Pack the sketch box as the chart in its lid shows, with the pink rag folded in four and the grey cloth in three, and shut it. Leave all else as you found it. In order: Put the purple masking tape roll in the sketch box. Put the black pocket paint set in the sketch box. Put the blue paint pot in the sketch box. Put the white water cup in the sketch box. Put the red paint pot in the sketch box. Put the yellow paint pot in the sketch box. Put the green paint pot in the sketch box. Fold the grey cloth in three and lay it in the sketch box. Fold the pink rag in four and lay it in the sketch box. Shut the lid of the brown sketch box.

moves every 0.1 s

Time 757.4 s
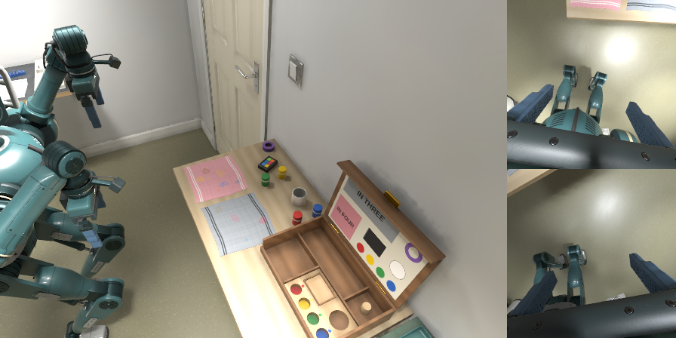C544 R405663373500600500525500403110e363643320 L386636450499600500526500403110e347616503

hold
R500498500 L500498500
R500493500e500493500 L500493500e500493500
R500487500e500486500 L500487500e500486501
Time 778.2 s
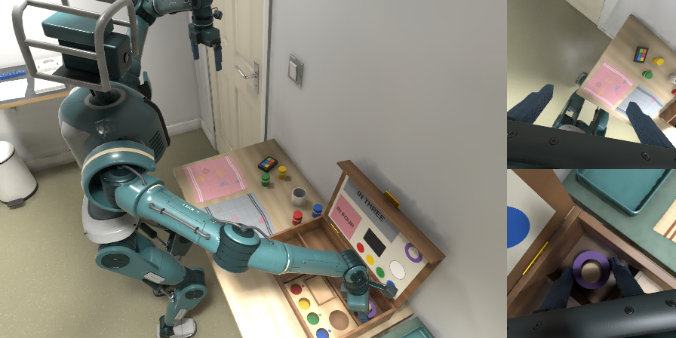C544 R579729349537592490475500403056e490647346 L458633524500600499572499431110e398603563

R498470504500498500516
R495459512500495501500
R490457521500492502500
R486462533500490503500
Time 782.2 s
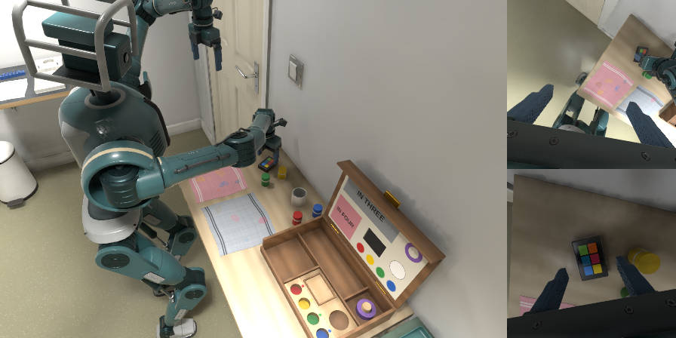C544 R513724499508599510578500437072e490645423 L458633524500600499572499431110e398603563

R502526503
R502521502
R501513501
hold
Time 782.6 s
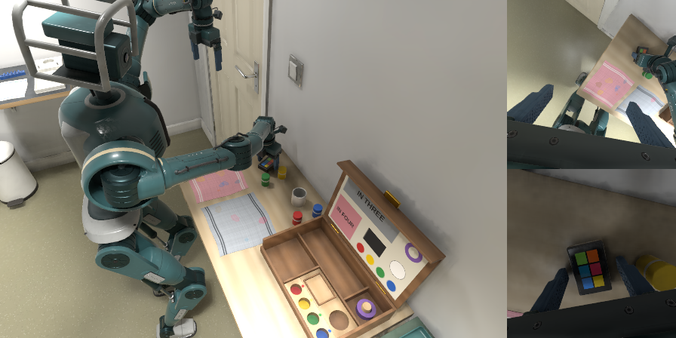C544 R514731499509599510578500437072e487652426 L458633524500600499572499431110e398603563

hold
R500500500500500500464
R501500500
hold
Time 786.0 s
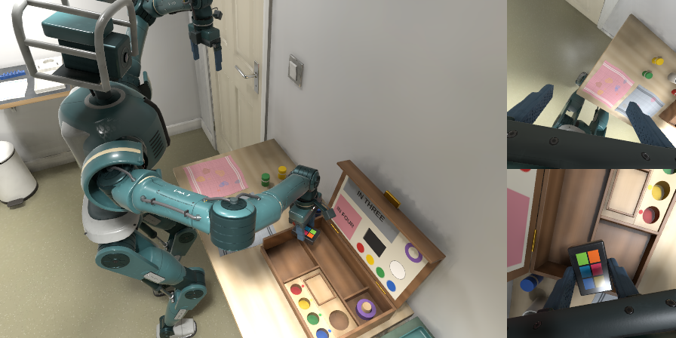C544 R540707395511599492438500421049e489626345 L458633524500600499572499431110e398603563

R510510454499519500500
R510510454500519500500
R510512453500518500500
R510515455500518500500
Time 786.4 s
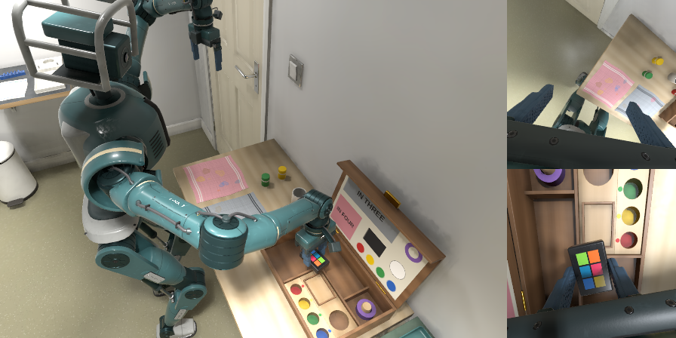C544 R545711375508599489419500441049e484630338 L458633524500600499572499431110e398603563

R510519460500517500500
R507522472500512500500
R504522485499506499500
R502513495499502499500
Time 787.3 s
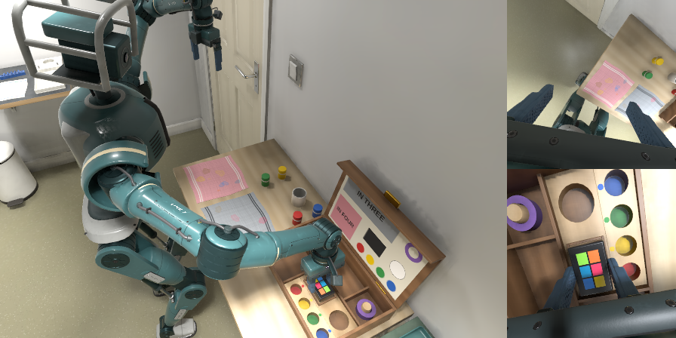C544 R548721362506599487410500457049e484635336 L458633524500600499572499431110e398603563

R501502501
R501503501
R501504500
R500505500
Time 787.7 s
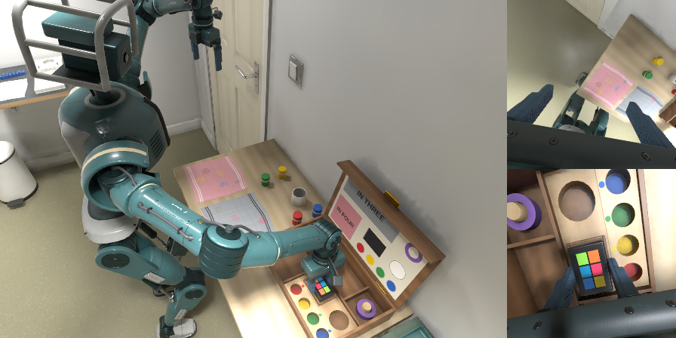C544 R548723362506599487410500457049e484635337 L458633524500600499572499431110e398603563

R500505500
R499507500
R500500500500500500500
hold
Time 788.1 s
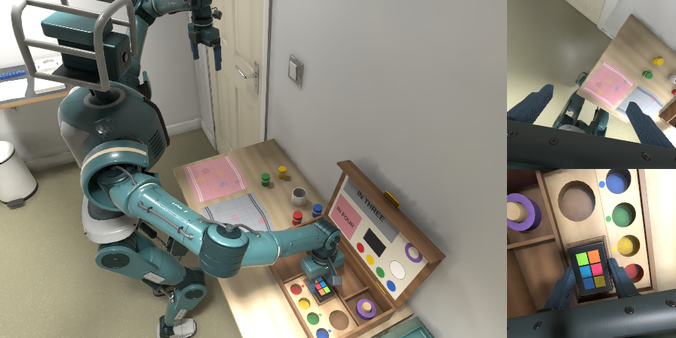C544 R548723362506599486410500457049e485636338 L458633524500600499572499431110e398603563

hold
R500500500501500500500
hold
hold
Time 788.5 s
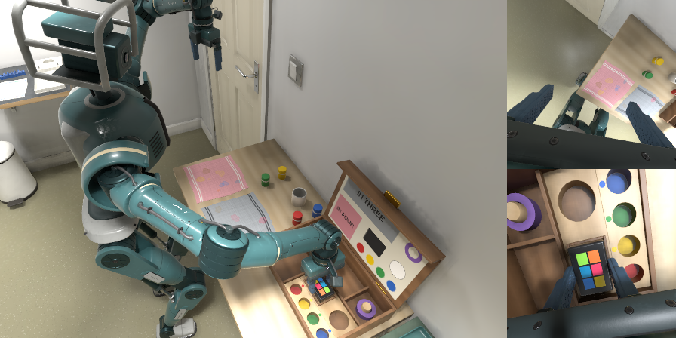C544 R548723362506599487410500457049e484636337 L458633524500600499572499431110e398603563

hold
R499500500
hold
R500500500
R501500499
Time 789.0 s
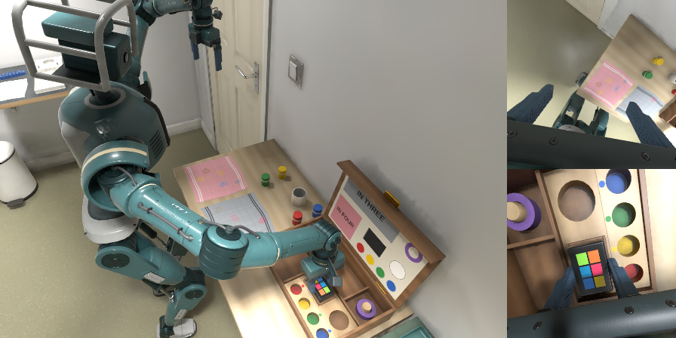C544 R548723362506599487410500457049e484636337 L458633524500600499572499431110e398603563

hold
hold
R500502500
hold
R500504501
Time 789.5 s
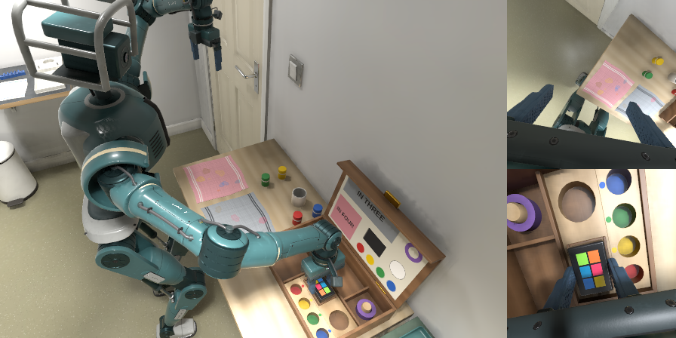C544 R548723362506599487410500457049e485636337 L458633524500600499572499431110e398603563

R500505501
R500500500
hold
hold
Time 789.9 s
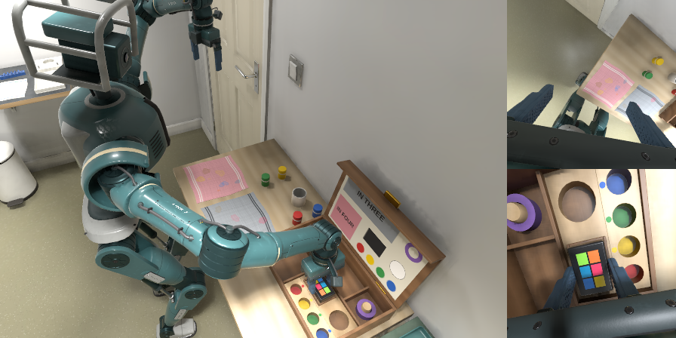C544 R549723362506599487410500457049e484636337 L458633524500600499572499431110e398603563

hold
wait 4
R499501501
hold
R499501502
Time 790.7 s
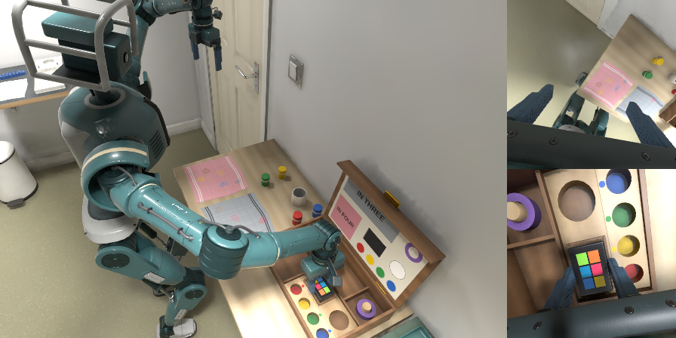C544 R548723362506599487410500457049e484636337 L458633524500600499572499431110e398603563

R499501502
hold
R500501500
R501502500
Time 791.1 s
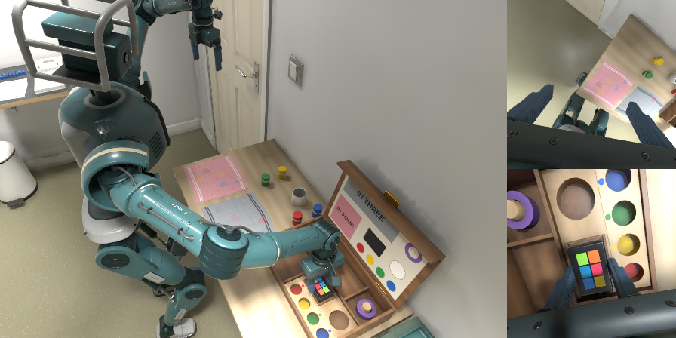C544 R548724362506599487410500457049e484636337 L458633524500600499572499431110e398603563

R501504500
R500504499
R500504499500499500500
hold
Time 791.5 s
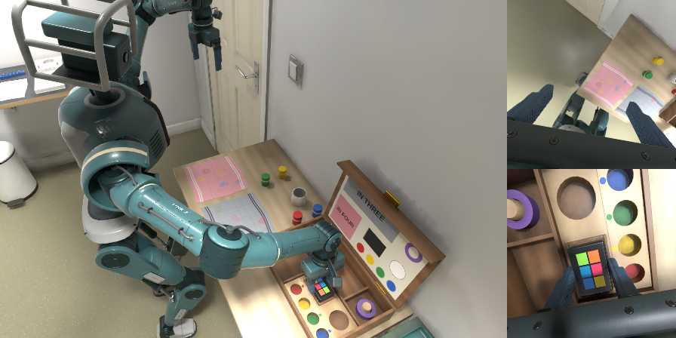C544 R548724362506599488410500457049e485636337 L458633524500600499572499431110e398603563

R500500500500500500500
hold
hold
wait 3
R500501500500500500515
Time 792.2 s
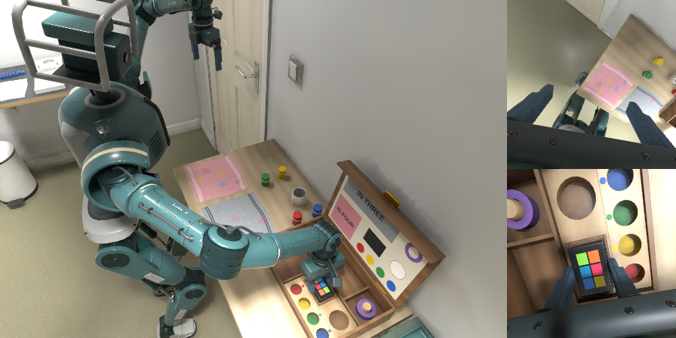C544 R548724362506599488410500457049e485636337 L458633524500600499572499431110e398603563

R500500500499500500506
R500500500
R501493501
R501484501
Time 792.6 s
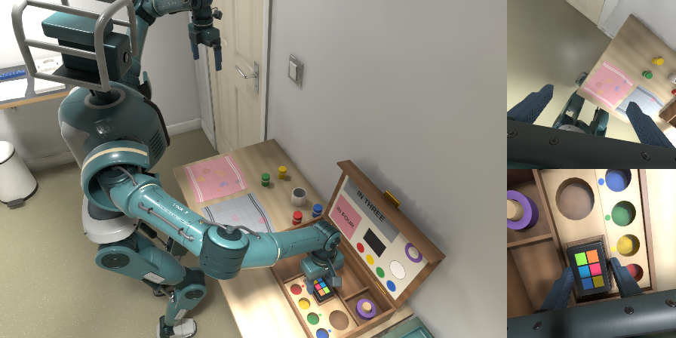C544 R548723362506599487410500457055e484636337 L458633524500600499572499431110e398603563

R497479509500497500500
R492479522499493499500
R490482535498489499503
R490485545498485499500
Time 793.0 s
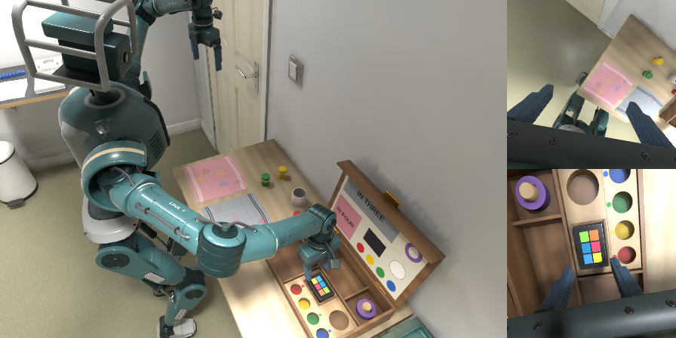C544 R545715371508599487414500449058e484632337 L458633524500600499572499431110e398603563

R492487550498483499496
R494489552498483499500e515491524
R498490552498483498500e516490528
R501492552498483498500e516492531
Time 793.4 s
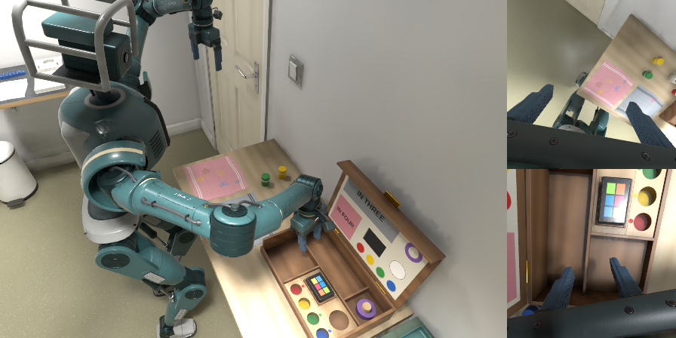C544 R543710393514598486430500429054e490628346 L458633524500600499572499431110e398603563

R503494551499483498500
R505497550499482498500
R508500550499482498500
R512502551499483498500
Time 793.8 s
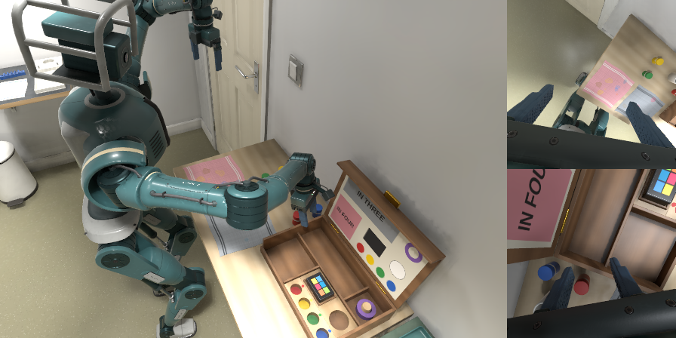C544 R545708415520597488451500413054e496628361 L458633524500600499572499431110e398603563

R515506550499483497500
R518510548499483497500
R516515536499487498500
R513518521500493499500
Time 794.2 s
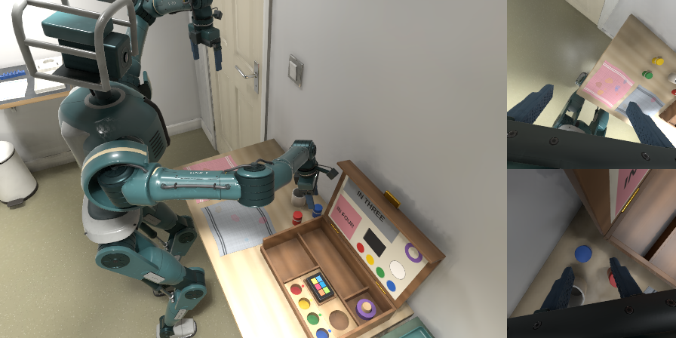C544 R551712434525596491472499404054e500633378 L458633524500600499572499431110e398603563

R509514509501497499500
R504506502
hold
hold
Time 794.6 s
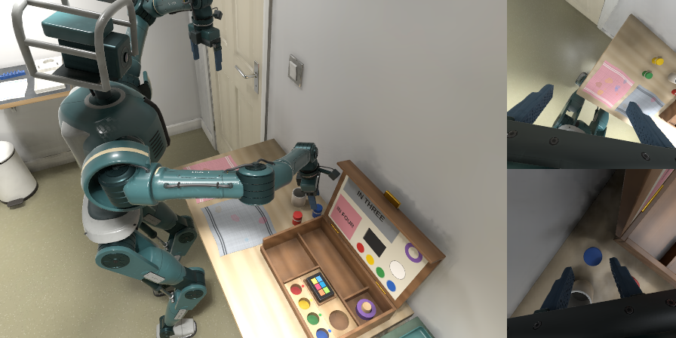C544 R554716437526596493474500403054e500636381 L458633524500600499572499431110e398603563

R503506498
R505513497
R506519497
R507521497
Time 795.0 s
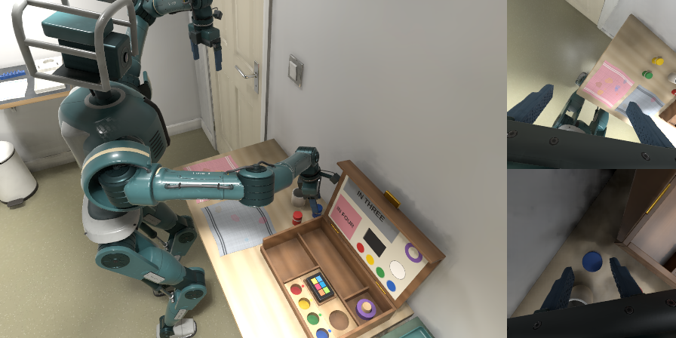C544 R555721436526596493474500403054e500639382 L458633524500600499572499431110e398603563

R506519497
R505515497
R503508499
hold
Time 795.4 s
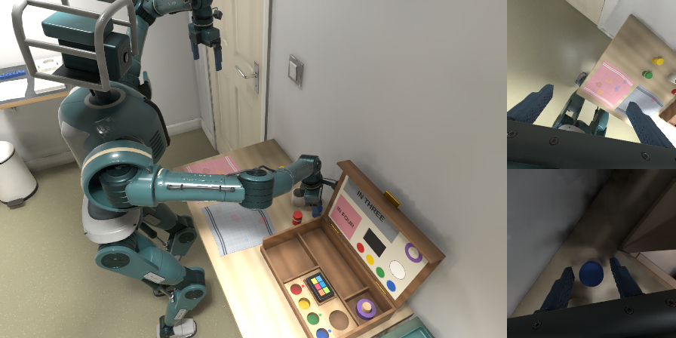C544 R558727435526596493474500403054e500643384 L458633524500600499572499431110e398603563

hold
R499500500500500500464
hold
hold
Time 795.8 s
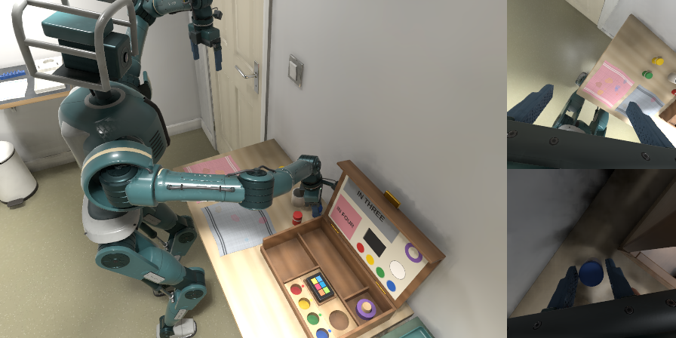C544 R557727435526596493474500403037e500643384 L458633524500600499572499431110e398603563

hold
hold
hold
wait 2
R500485498
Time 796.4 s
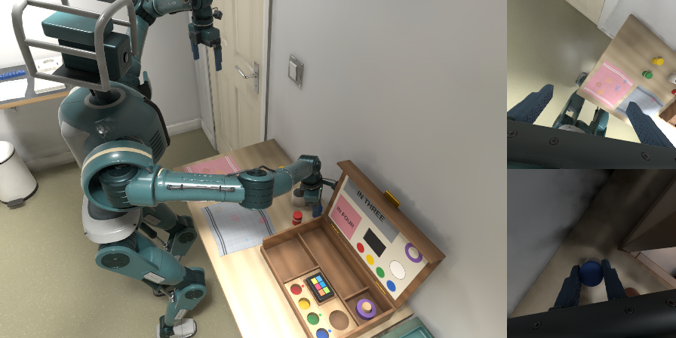C544 R557727435526596493474500403030e500643384 L458633524500600499572499431110e398603563

R499470496
R495458489500502500500e499471481
R489455480500504500500e496466471
R486454472500505500500
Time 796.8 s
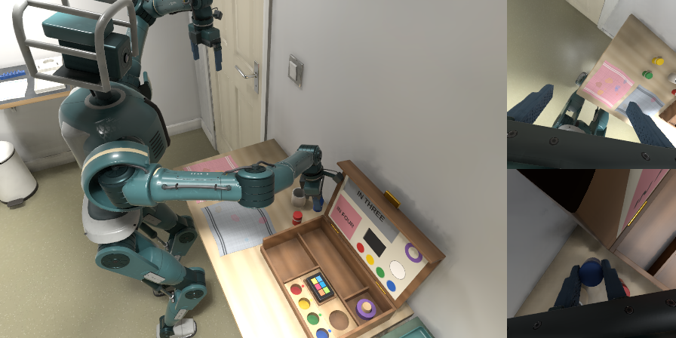C544 R555711430526596493472500404030e500632376 L458633524500600499572499431110e398603563

R483456466500505500500
R481461461499504501500
R481465457499504501500
R481470453500505501500
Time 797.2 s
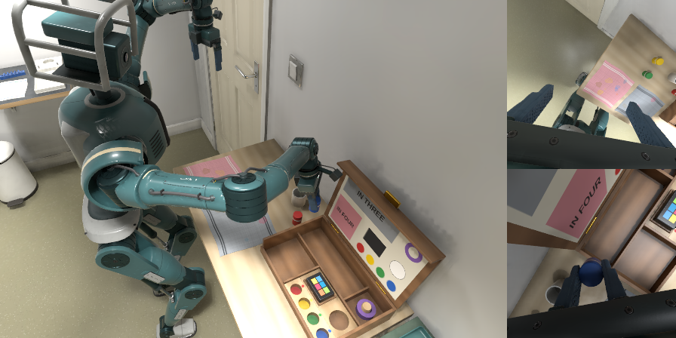C544 R548694414526596491466500406030e494622357 L458633524500600499572499431110e398603563

R481475450500505501500
R483480448499505501500
R485484446499504500500
R487489444500504500500e468504459
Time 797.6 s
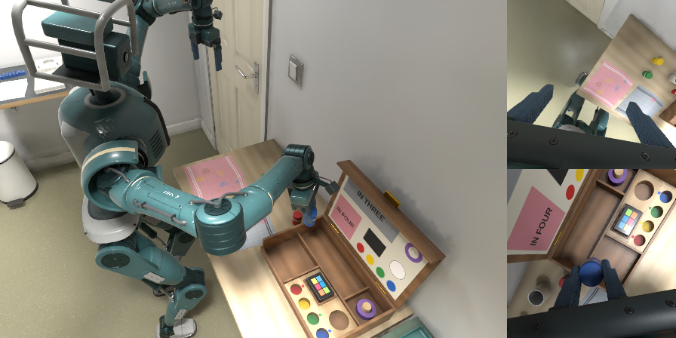C544 R540685393525596489460500408030e482620338 L458633524500600499572499431110e398603563

R488494442500505500500e467508462
R491499443499505501500e468513466
R495504445499504501500e471516472
R499511445500504500500e472517476
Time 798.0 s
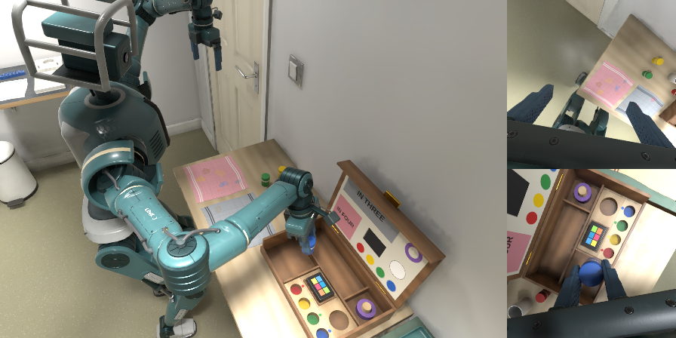C544 R537684369524596488454500411030e469625323 L458633524500600499572499431110e398603563

R502516445500505500500
R506523447500505500500
R511528450499504500500
R514533455499504500500
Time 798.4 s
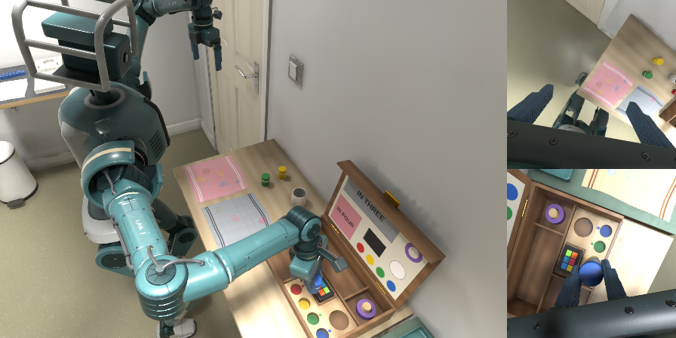C544 R539693346523596486448500414030e460632317 L458633524500600499572499431110e398603563

R516537461499504500500
R516542469500504499500
R515544477500504499500e514510507
R509539487
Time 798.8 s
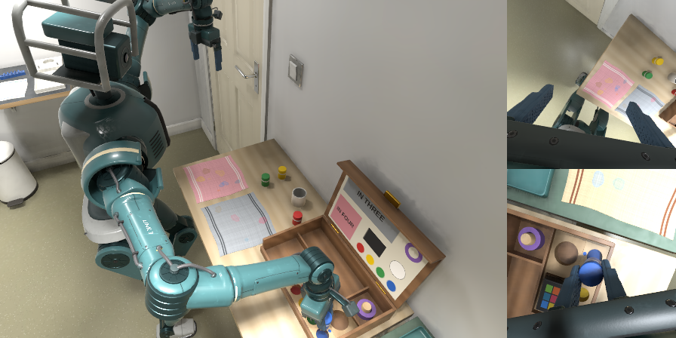C544 R546710332522596485443500418030e464635319 L458633524500600499572499431110e398603563

R503531496
R501517501
hold
R500500501
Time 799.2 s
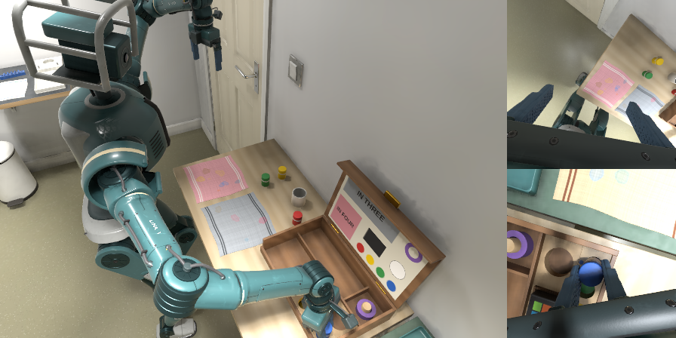C544 R547719331522596484443500418030e467637320 L458633524500600499572499431110e398603563

hold
hold
R500501500
R500502500
R500504500
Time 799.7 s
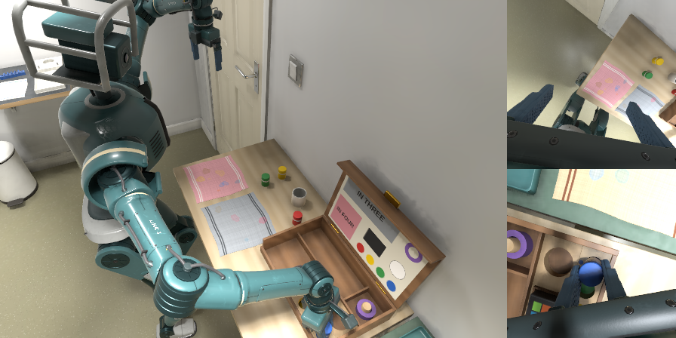C544 R547719331522596484443500418030e467637320 L458633524500600499572499431110e398603563

R500505500
R500505500
R500505500
R499505500
